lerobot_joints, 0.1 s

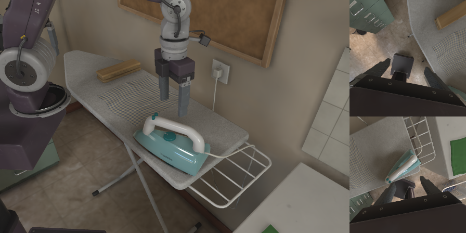R joints 81 19 110 -1 51 -27, 109 -527 1123, -1 0 -100, -81 -59 1, 79. L joints -32 31 91 0 58 32, 406 -26 1123, 0 0 -100, 0 -100 0, 110. Torso joints 792. Camera -498 -547 1554, 79 2 -62, 4 -100 2
{"right_j1.pos": 81.4, "right_j2.pos": 19.1, "right_j3.pos": 110.1, "right_j4.pos": -0.6, "right_j5.pos": 50.8, "right_j6.pos": -27.3, "right_grip.pos": 72, "left_j1.pos": -31.5, "left_j2.pos": 30.5, "left_j3.pos": 91.1, "left_j4.pos": 0.0, "left_j5.pos": 58.4, "left_j6.pos": 31.5, "left_grip.pos": 100, "t1.pos": 791.7}

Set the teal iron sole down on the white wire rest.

{"right_j1.pos": 79.2, "right_j2.pos": 20.7, "right_j3.pos": 112.4, "right_j4.pos": 0.0, "right_j5.pos": 47.0, "right_j6.pos": -5.5, "right_grip.pos": 66, "left_j1.pos": -31.5, "left_j2.pos": 30.5, "left_j3.pos": 91.0, "left_j4.pos": 0.0, "left_j5.pos": 58.5, "left_j6.pos": 31.5, "left_grip.pos": 100, "t1.pos": 791.8}
